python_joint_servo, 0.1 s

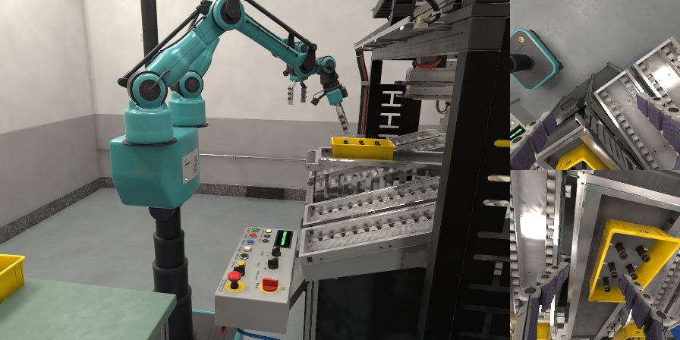R joints -34 49 119 -6 67 36, 674 221 1168, 38 14 -91, 0 99 15, 80. L joints 43 32 117 0 90 -68, 457 577 1221, 0 -1 -100, 42 91 -1, 116. Torso joints 380. Camera 573 -1308 1404, -16 95 -27, 99 17 1
right.servo_j([-0.585, 0.847, 2.071, -0.097, 1.161, 0.631])
right.gripper.move(0.080)
left.servo_j([0.755, 0.559, 2.038, 0.006, 1.571, -1.189])
left.gripper.move(0.116)
torso.move(0.380)

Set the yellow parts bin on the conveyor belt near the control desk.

right.servo_j([-0.600, 0.720, 2.101, -0.102, 1.170, 0.648])
left.servo_j([0.754, 0.561, 2.037, 0.006, 1.570, -1.188])
